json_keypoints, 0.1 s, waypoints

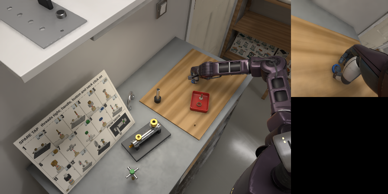R 530 -443 10, 0 0 -100, 75 -66 0, 4, tips 15 28 90, 15 51 91, 5 37 62, -8 34 55, -18 33 50. Base. Camera 193 365 965, 39 -47 -79, -78 -63 -1
{"arm": {"points": [529.7, -443.0, 129.6, 520.9, -434.8, 9.6, 538.8, -450.5, 9.6], "thumb": [14.5, 27.5, 90.4], "index": [15.0, 51.3, 91.4], "middle": [5.3, 36.5, 62.4], "ring": [-8.4, 33.6, 55.5], "little": [-18.1, 32.7, 50.2]}, "base": [0.0, 0.0, 0.000]}

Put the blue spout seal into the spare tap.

{"arm": {"points": [530.3, -442.6, 126.6, 522.9, -435.8, 6.6, 538.0, -449.0, 6.6], "thumb": [14.6, 32.6, 90.4], "index": [15.1, 47.4, 91.3], "middle": [5.3, 36.5, 62.7], "ring": [-8.3, 33.7, 55.4], "little": [-17.5, 32.9, 49.7]}, "base": [0.1, 0.1, 0.000]}
